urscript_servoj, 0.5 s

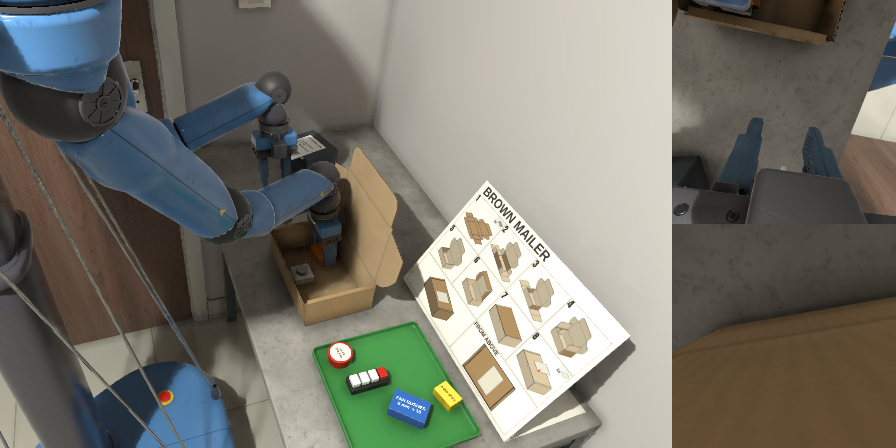R joints -36 27 51 -3 -73 35, 510 79 820, 10 1 -99, 3 -100 -1, 53. L joints 3 0 112 4 -112 -90, 425 221 951, 0 -7 -100, -100 -3 0, 40. Torso joints 788. Base. Camera 135 -760 1726, 32 68 -66, 93 -35 9
servoj([-0.6233, 0.4747, 0.8823, -0.0549, -1.2675, 0.6083]) # right
rq_move(111) # right
servoj([0.0603, -0.0009, 1.9558, 0.0747, -1.9564, -1.5762]) # left
rq_move(146) # left
set_torso([0.788])
set_base([0.000, 0.000, 0.0000])

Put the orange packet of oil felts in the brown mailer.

servoj([-0.6233, 0.4761, 0.8789, -0.0550, -1.2658, 0.6083]) # right
rq_move(84) # right
set_base([0.000, 0.000, -0.0001])
